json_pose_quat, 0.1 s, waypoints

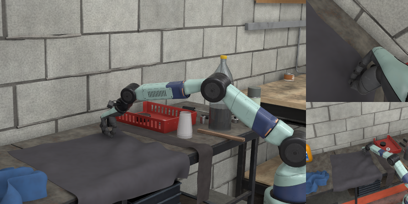R 736 -385 916, 2 -2 -100, 75 -66 3, 11, tips 17 24 123, 19 34 118, 5 66 124, -10 40 63, -21 39 57. Camera 687 1647 1524, -7 -97 -22, -100 7 2
{"arm": {"position": [0.736, -0.385, 0.916], "rotation": [0.011, 0.910, 0.414, 0.006], "gripper": 0.011, "thumb": [0.017, 0.024, 0.123], "index": [0.019, 0.034, 0.118], "middle": [0.005, 0.066, 0.124], "ring": [-0.010, 0.040, 0.063], "little": [-0.021, 0.039, 0.057]}}

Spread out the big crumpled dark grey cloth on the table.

{"arm": {"position": [0.735, -0.385, 0.914], "rotation": [0.005, 0.910, 0.414, 0.003], "gripper": 0.000, "thumb": [0.020, 0.059, 0.109], "index": [0.017, 0.030, 0.116], "middle": [0.005, 0.039, 0.114], "ring": [-0.010, 0.040, 0.059], "little": [-0.021, 0.039, 0.054]}}
